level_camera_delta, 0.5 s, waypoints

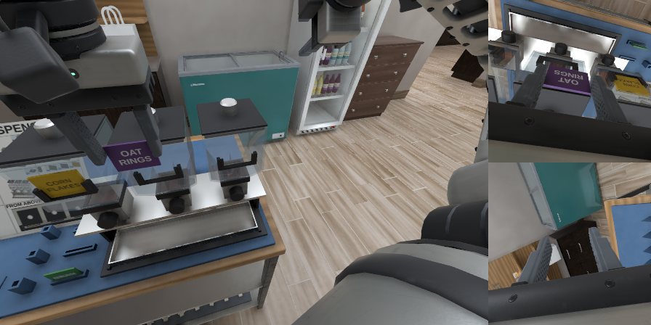R 116 57 420, -9 53 84, 7 85 -53, 50. L -152 151 189, -4 99 10, -97 -1 -26, 59. Base. Head -31 43. Camera 517, 0 68 74, 100 0 0

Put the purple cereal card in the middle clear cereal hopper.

R500500500 L511515519498501498490 B500500500 E500500
